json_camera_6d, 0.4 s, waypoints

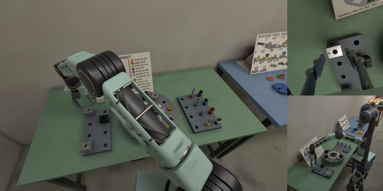R -342 65 789, -1 65 76, 98 -15 13, 66. Base. Camera 724, 0 -65 -76
{"arm": {"position": [-0.342, 0.065, 0.789], "rotation": [-0.200, -0.744, 0.638, 0.980, -0.148, 0.134], "gripper": 0.066}, "base": [0.000, 0.000, 0.000]}

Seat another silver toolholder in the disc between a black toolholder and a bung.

{"arm": {"position": [-0.345, 0.092, 0.821], "rotation": [-0.199, -0.739, 0.644, 0.980, -0.148, 0.134], "gripper": 0.066}, "base": [0.000, 0.000, 0.000]}
